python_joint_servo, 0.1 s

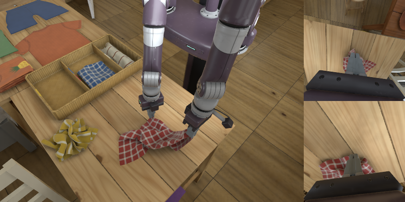R joints -40 47 41 69 -2 21 -26, 393 83 62, 4 2 -100, -93 38 -3, 1. L joints 20 34 11 122 30 6 -140, 395 298 178, 14 -1 -99, 99 0 14, 2. Torso joints 814. Base. Camera 742 462 831, -42 -44 -79, -72 69 -1
right.servo_j([-0.693, 0.812, 0.714, 1.198, -0.039, 0.371, -0.457])
right.gripper.move(0.001)
left.servo_j([0.347, 0.597, 0.192, 2.128, 0.527, 0.104, -2.435])
left.gripper.move(0.002)
torso.move(0.814)
base.move(0.000, 0.000, 0.000)

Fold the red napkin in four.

right.servo_j([-0.678, 0.699, 0.740, 1.287, -0.052, 0.351, -0.503])
right.gripper.move(0.000)
left.servo_j([0.332, 0.561, 0.170, 2.182, 0.494, 0.082, -2.390])
left.gripper.move(0.003)
